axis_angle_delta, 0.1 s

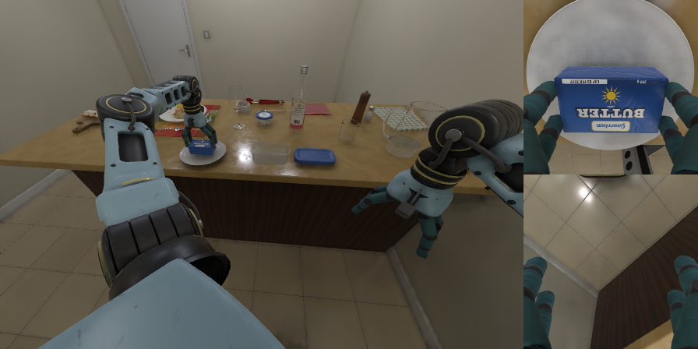R 456 51 128, 0 0 -100, 0 100 0, 112, tips 19 -66 131, 19 66 131, -19 66 131, -19 -66 131. L 325 727 64, 0 0 -100, 71 -70 0, 94, tips 19 56 132, 19 -55 132, -19 -55 132, -19 56 132. Camera 107 68 458, 48 57 -67, 77 -64 0

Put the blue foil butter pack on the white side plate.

right position: 0.0 0.0 0.0; rotation: 0.83 -0.56 0.06 0.1
left position: 0.0 0.0 -0.4; gripper: 8.0; thumb: 0.0 -1.5 0.2; index: 0.0 2.4 0.2; middle: 0.0 2.4 0.2; ring: 0.0 -2.5 0.2
